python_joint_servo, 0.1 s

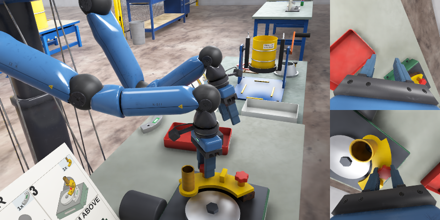R joints -34 53 40 0 -93 -28, 603 140 118, 0 0 -100, -89 46 0, 32. L joints 18 17 110 0 -108 -134, 546 367 163, 31 10 -95, 86 -45 23, 50. Torso joints 736. Base. Camera 990 -403 657, -62 63 -46, 74 67 -7
right.servo_j([-0.596, 0.929, 0.695, 0.003, -1.621, -0.493])
right.gripper.move(0.032)
left.servo_j([0.313, 0.293, 1.924, -0.001, -1.884, -2.340])
left.gripper.move(0.050)
torso.move(0.736)
base.move(0.000, 0.000, 0.000)

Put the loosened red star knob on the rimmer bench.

right.servo_j([-0.597, 0.917, 0.717, 0.003, -1.634, -0.989])
right.gripper.move(0.022)
left.servo_j([0.312, 0.292, 1.927, -0.002, -1.886, -2.339])
